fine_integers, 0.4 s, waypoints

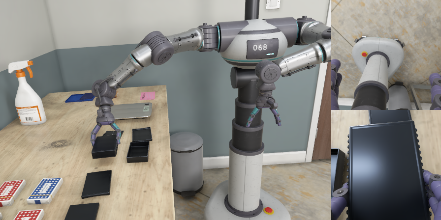R 313 -546 48, 57 3 -82, 7 -100 1, 63, tips 0 -37 96, 8 38 97, -8 38 97. L 273 -40 57, 0 0 -100, 0 -100 0, 83, tips 0 50 96, 8 -49 97, -8 -49 97. Camera 1032 -346 430, -93 -1 -37, 2 100 -7
31319,-54556,4791,-29865,-1014,-9335,6320,0,-3694,9589,760,3757,9703,-760,3756,9702,27286,-4027,5712,-31407,3,3,8320,0,5004,9598,760,-4934,9671,-760,-4934,9671

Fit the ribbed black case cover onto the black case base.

30125,-46280,5805,-30318,-472,-10437,4830,0,511,8239,760,41,8910,-760,40,8910,27286,-4011,5707,-31414,5,1,8320,0,5004,9598,760,-4934,9671,-760,-4934,9671
